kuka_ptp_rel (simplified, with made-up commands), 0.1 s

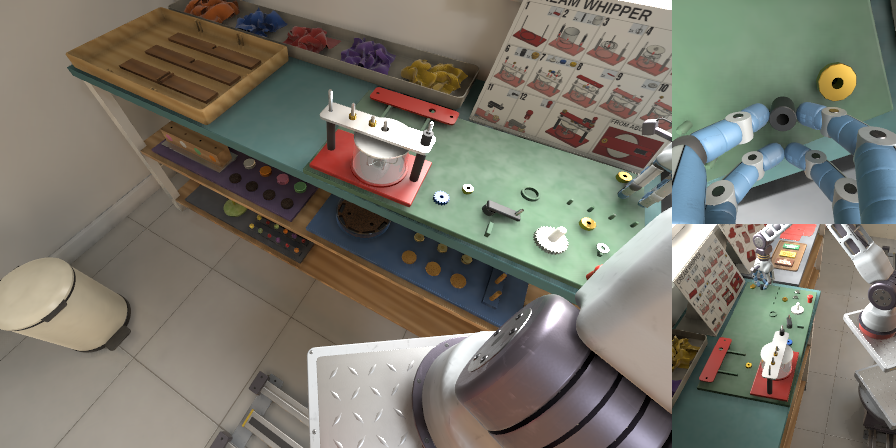R joints 54 43 95 0 42 3, 651 -487 36, 0 0 -100, 54 -84 0, 20, tips 18 -18 146, 18 17 146, -18 7 147, -18 -8 147. Torso joints 355. Head -5 56. Camera 301 184 534, 55 -5 -83, -9 -100 0

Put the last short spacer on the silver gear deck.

GRIP(16.6)
SET_thumb({thumb_x 0.0, thumb_y 0.9, thumb_z 0.1})
SET_index({index_x 0.0, index_y -1.9, index_z 0.0})
